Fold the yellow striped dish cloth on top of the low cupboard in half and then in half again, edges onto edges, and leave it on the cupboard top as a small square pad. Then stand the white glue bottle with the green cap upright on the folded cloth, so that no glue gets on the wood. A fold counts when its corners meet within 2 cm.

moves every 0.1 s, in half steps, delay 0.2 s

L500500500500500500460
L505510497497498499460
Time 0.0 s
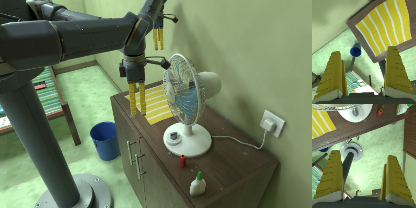C536 R485603395500600500509500400110e428531331 L500604531500600500509500400110e473566452

L514524491494498496460
L523542483488496492500
L533560476482492489500
L540574473478490486500
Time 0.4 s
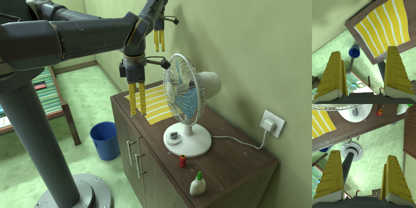C536 R485603395500600500509500400110e428531331 L503609529503600495511495401110e473566452

L544582471477490484500
L545584468477490484500
L545584468475490485460
L546582470475490485460
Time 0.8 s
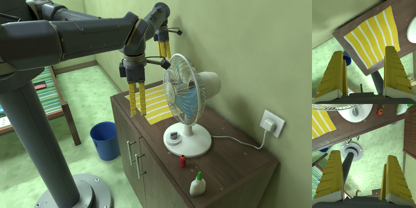C536 R485603395500600500509500400110e428531331 L511624524512597481516479403097e473567454

L546582470476490482460
L540574473479490483469
L534564478481490487500
L527550483484492490500
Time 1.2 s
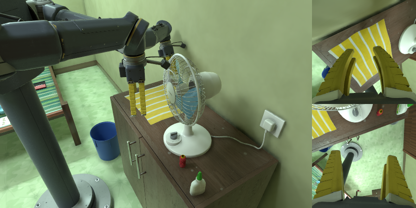C536 R485603395500600500509500400110e428531331 L522644516526590464520458411037e474574460

L520536486490496492500
L512520492496498495500
hold
L500502500
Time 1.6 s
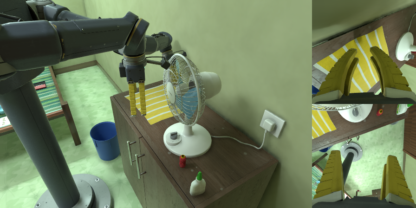C536 R485603395500600500509500400110e428531331 L526652513532585457520450416035e475578463

hold
hold
Le492526497
Le482554495
Le478566495
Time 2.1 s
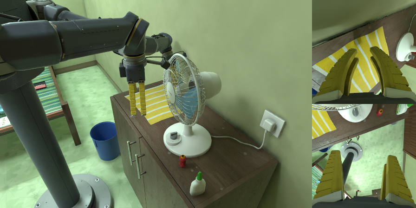C536 R485603395500600500509500400110e428531331 L526652513532585457521450416035e474580462

Le476568500
Le476568505
Le473566508
Le475562512
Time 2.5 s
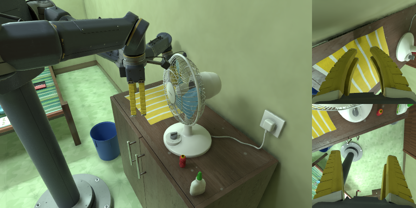C536 R485603395500600500509500400110e428531331 L526652513532585458521450416035e469594462

Le474560516
Le473558519
Le473556523
Le472556526
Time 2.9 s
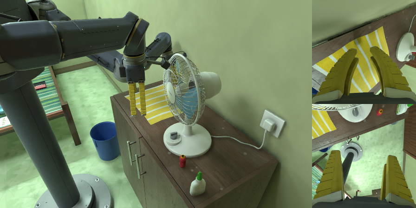C536 R485603395500600500509500400110e428531331 L526652513532585458521451416035e463608465

Le472554530
Le471552533
Le471550538
Le469550543
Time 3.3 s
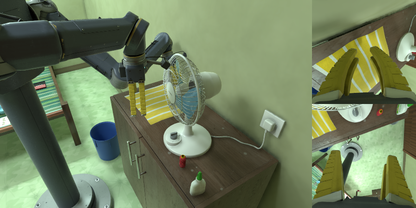C536 R485603395500600500509500400110e428531331 L526652513532585458521451416035e456619471

Le467550548
Le466550555
Le461550564
Le458548577
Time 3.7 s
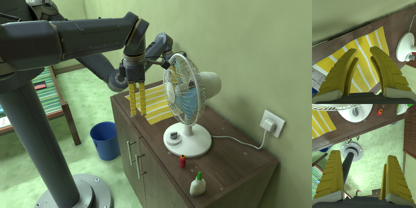C536 R485603395500600500509500400110e428531331 L526652513532585458521451415035e449630481

L501500502e456546591
Le453540603
Le455530611
Le456518615
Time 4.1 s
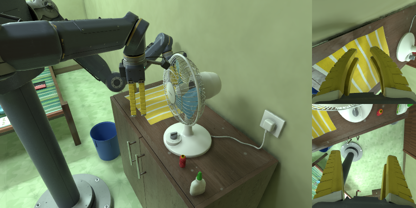C536 R485603395500600500509500400110e428531331 L526652513532585458521451415035e440640500

L499500503e469508585
Le486502537
hold
hold
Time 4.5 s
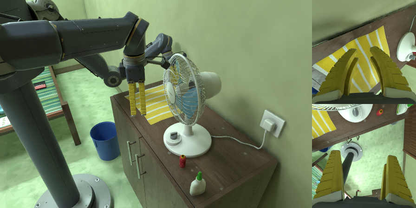C536 R485603395500600500509500400110e428531331 L526653513532585458521451416035e434642517

hold
R499508516500498500460 L502500499501498502500
R498518534501494497460 L502502499503496503500
R496532557500490496460 L503502501506496504500
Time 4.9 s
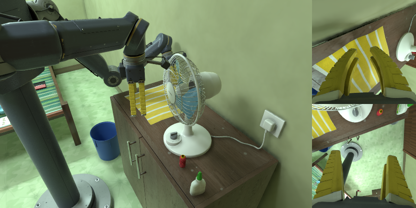C536 R485603396500600500509500400110e428531332 L526653513532585458521450416035e434642517

R494540573502486495460 L500502500507496506500
R493546589502484495460 L502502499510494508500
R494546591502484495460 L502502499511492510500
R493546594504484494462 L502502499514490511500
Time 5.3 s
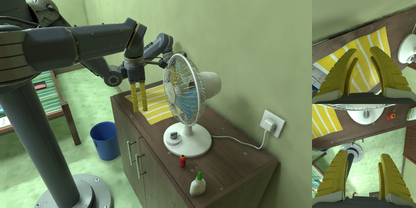C536 R484610409503600501517501402078e432535338 L526653513530588463525455414035e435642517

R495542593503484492500 L504502498514490511500
R493540594503484492500 L503504497514490511500
R494540596503484492500 L502506499514490511500
R493542594503484492500 L502506499512492512500
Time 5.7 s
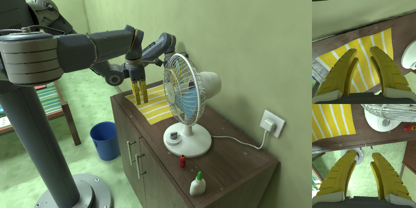C536 R483620429507600503529501404035e438542351 L527654513525593474535466413035e437640516

R493544594504484494500 L504506498514492511500
R494548591504484494500e511552567 L502508499514490511500
R494552587503484492500e507556567 L503508497514490511500
R495556584503486492500 L503510497512492512500
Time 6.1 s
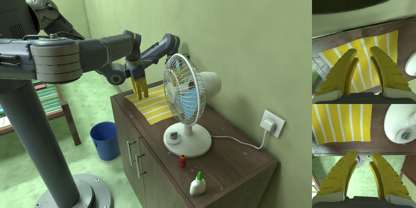C536 R481631453511599506542501409035e443554370 L528655512517598486545480413035e441637514

R496560581502486495500 L503512497511492510500
R495568575502488495500 L501512497510492508500
R495574566502490495500 L501512497510494508500
R496572548502494495500 L501514497510496507500
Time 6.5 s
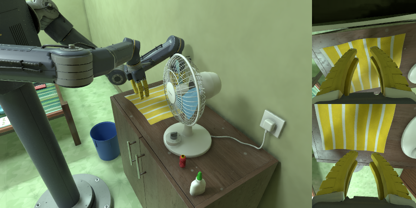C536 R480642469514599509551500414035e443563382 L528657512510599495551490414035e444636511

R497566532501496497500 L504514498506496504500
R499552518 L502512499503496503500
R502536508 L502508499503498503500
R500518504
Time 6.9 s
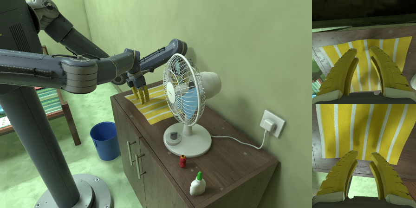C536 R479657479515598510555500416035e441575394 L529661512506600501554498416035e445635510

R501506502501500497500
L500500500
hold
hold
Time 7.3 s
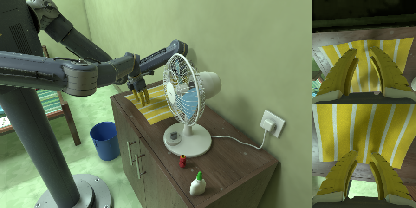C536 R479661479516598510555500416035e440579396 L529661511505600502554499416035e446634510

Le500496524
Le498490554
Le499484569
Le501480572
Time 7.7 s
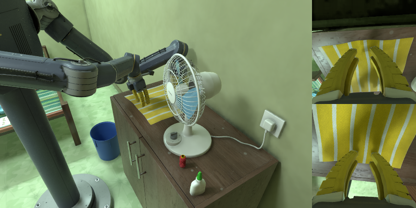C536 R479661479516598510554500416035e440579396 L529661511505600503554500416035e446633515

Le502474572
Le504470571
Le505466568
Le508462565
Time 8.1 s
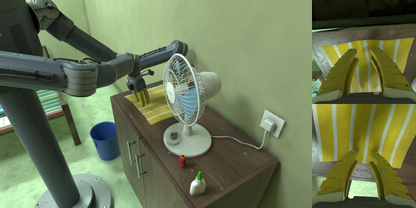C536 R479661479516598510554500416035e440579396 L529661511505600503554500416035e446630526

Le510458559
Le510456555
Le510454550
Le509464538
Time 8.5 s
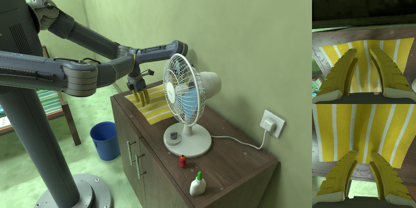C536 R479661479516598510554500416035e440579396 L529661511505600503554500416035e448622540

hold
hold
hold
R500502500 L499502503
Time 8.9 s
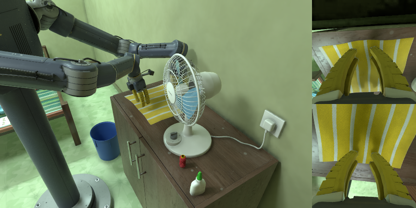C536 R479661479516598510554500416035e440579396 L529661511505600503554500416035e449615547

R499510498 L500510500
R499518498 L500518500500498500500
R499524498 L500524500
R500524500 L500526500
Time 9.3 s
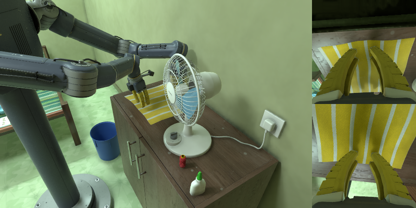C536 R479663479516598510554500416035e440580396 L529663511505600502555499416035e449616547

R500520500 L499522498
R500516500 L499516498
R500512500 L500510500
R502508499 L500508500
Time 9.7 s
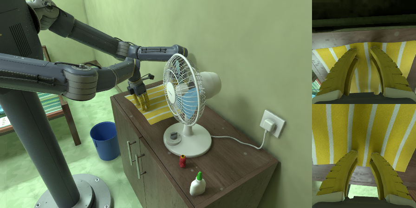C536 R479667479516598510554500416035e439584396 L529668511505600502555499416035e448618546

R502506499 L500510500
hold
hold
R500508500500500500490 L498508501501500502490
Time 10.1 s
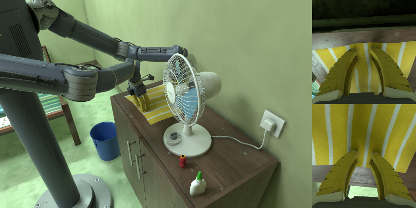C536 R479668479516598510554500416034e439584397 L529668511505600502555499416034e448618546

R500508500500500500490 L498508501501500502490
R502506499500500500490 L500508500500500500490
hold
R500506500500500500490
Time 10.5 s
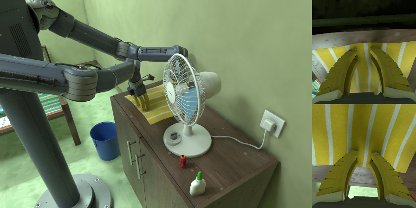C536 R479668479516598510554500416029e439584397 L529668511504600502555500416034e448617545

R499506498500500500490 L498506501502500499490
R500506500500500500490 L498506501502500499490
L500506500500500500490
R500506500500500500491 L500506500500500500491
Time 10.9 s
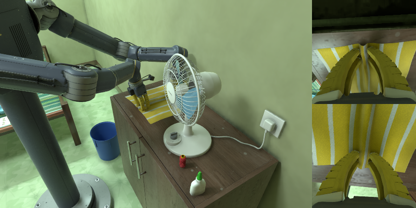C536 R479668479516598510554500416018e439584397 L529668511504600503555500416018e448618546

R501506497500500500491 L500506500500500500494
R500506500500500500491 L500506500500500500495
L500506500
R500506500502500499493
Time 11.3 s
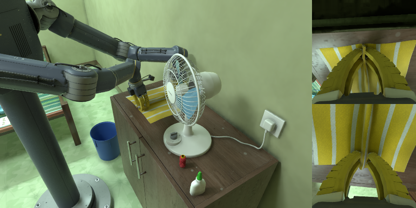C536 R479668479515598510554500416013e439584397 L529669511504600502555500416003e448618545

R501506497502500499495 L498506501
R501506497500500500495
R502506499500500500495 L500508500
R500506500
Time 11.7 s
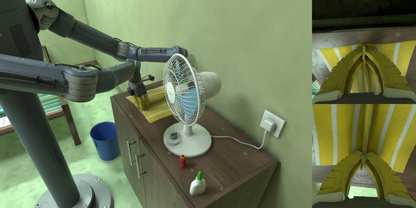C536 R479668479516598510554500416005e439584397 L529669511504600502555500416003e448618545

hold
hold
hold
R500506500
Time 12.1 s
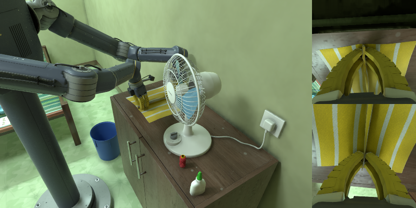C536 R479668479516598510555500416002e438585397 L529669511504600502555500416003e448618545

hold
hold
hold
hold
L498506501
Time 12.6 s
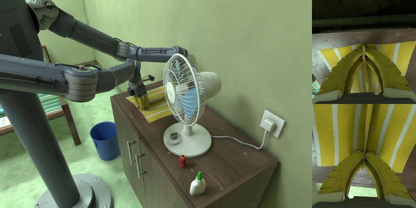C536 R479668479516598510555500416002e438585397 L529669511504600502555500416003e448618545

hold
hold
L500508500
hold
hold
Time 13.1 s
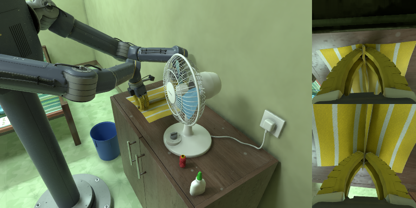C536 R479668479516598510555500416002e438585397 L529669511504600502555500416003e448618545

hold
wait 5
L498506501
hold
L500508500
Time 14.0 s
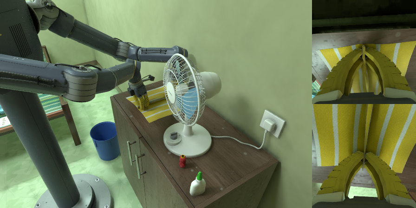C536 R479668479516598510555500416002e438585397 L529669511504600502555500416003e448618545

hold
R500504500
hold
R500506500
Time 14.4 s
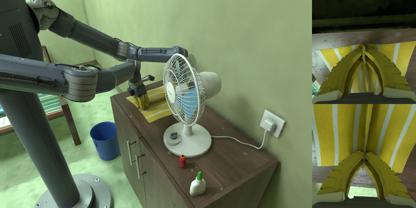C536 R479668479516598510555500416002e438585397 L529669511504600502555500416003e448618545

hold
hold
hold
hold
hold
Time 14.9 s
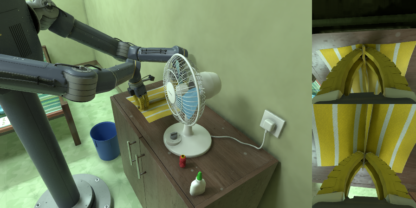C536 R479668479516598510555500416002e438585397 L529669511504600502555500416003e448618545

hold
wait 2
R502502499 L498504501
R503498501 L497500499
R503496501 L497498499
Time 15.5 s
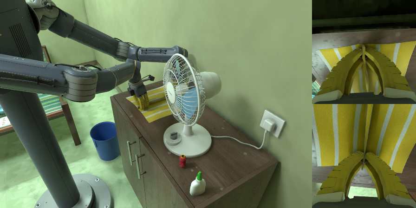C536 R479668479516598510555500416002e438584397 L529669511504600502555500416003e448618545

R503496501 L497498499
R503496501 L498496501
R500494500 L500496500
R500492500 L500492500
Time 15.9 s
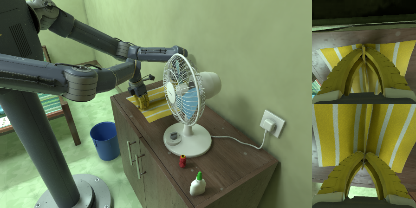C536 R479668479516598511554500416002e439584397 L528669511504600503555500416003e448618546

R499490498 L501490497
R497484495500502500500 L500484491500502500500
R497478488500504500500 L499478483497504499500
R494468483500506500500 L500466471497506497500
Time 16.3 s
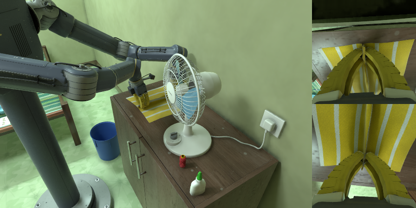C536 R479666479516598511554500416002e439582396 L528667511504600502555500416003e448617546

R491456476500508500500 L499456461495508498500
R491448467500508500500 L497450451495510498500
R489448463498510501500 L496448444494510496500
R489450457498510501500 L498448439492510497500
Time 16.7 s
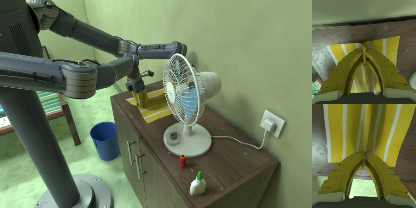C536 R478659475517598510551500414002e441578391 L528660505506600500551497414003e450615546

R489452452500510500500 L496452434493510499500e521490475
R489458448501510502500 L494458430495510498500e521494470
R488462446499508503500 L494462430495510498500e521494468
R487464444499508503500 L494464430495508498500
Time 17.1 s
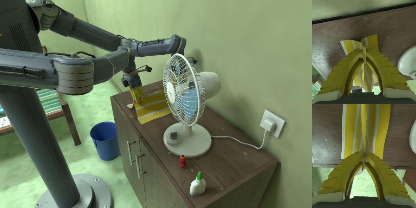C536 R475647465518598509543500410002e443566378 L527648490509599494543491410003e455612541

R487466442500508500500 L492466426493508499500
R488466441500508500500 L493468428493508499500
R487468442499508503500 L493466428495508498500e521494459
R487468444499508503500 L495468432495508498500
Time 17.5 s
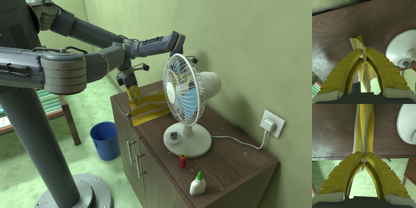C536 R473640454519598508538500408002e442560368 L526641476510599490538487408003e459610536

R490472450498506501500 L495472436495508498500
R493478461498506501500 L495478452495506498500
R495486474 L496484467
R497492488 L500492485
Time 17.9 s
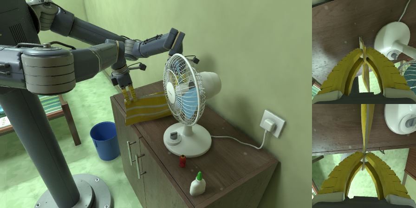C536 R470633442519598506533500406002e440552357 L524634461511598486532483407003e463609528

hold
R500500500 L500500500
hold
hold
